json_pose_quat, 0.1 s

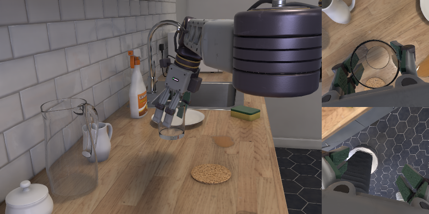R 470 -104 240, 0 0 -100, 0 -100 0, 112. L 515 496 126, 30 18 -94, 50 -86 0, 76. Camera -194 934 399, 83 -48 -29, -51 -86 -4
{"right": {"position": [0.470, -0.104, 0.240], "rotation": [0.001, 1.000, 0.000, -0.001], "gripper": 0.112}, "left": {"position": [0.515, 0.496, 0.126], "rotation": [0.048, -0.951, -0.255, -0.169], "gripper": 0.076}}

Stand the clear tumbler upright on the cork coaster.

{"right": {"position": [0.469, -0.105, 0.240], "rotation": [0.000, 1.000, 0.000, 0.000]}, "left": {"position": [0.495, 0.493, 0.126], "rotation": [0.049, -0.947, -0.268, -0.168], "gripper": 0.062}}
